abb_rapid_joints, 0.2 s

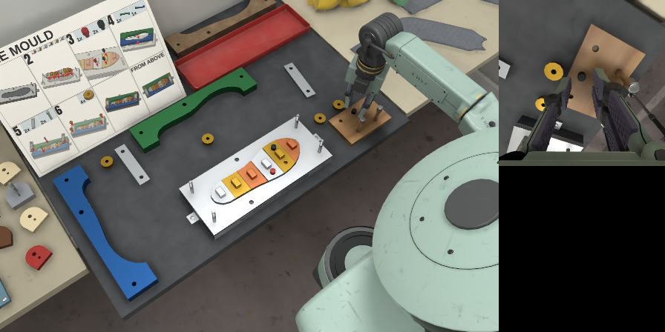R joints 99 106 -86 100 -73 91 67, 570 -367 53, 0 0 -100, -90 -43 0, 30. Torso joints 580. Base. Camera 143 312 1038, 39 -31 -87, -60 -80 2
MoveAbsJ [98.7,106.3,-85.9,100.0,-73.2,90.8,66.7], vmax, fine, tool0;
g_MoveTo 29.6;
Set_torso [580.2];
Set_base [0.0,0.0,0.0];

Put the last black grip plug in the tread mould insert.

MoveAbsJ [98.8,106.2,-86.1,100.3,-73.5,90.5,66.7], vmax, fine, tool0;
Set_base [0.0,-0.2,0.0];
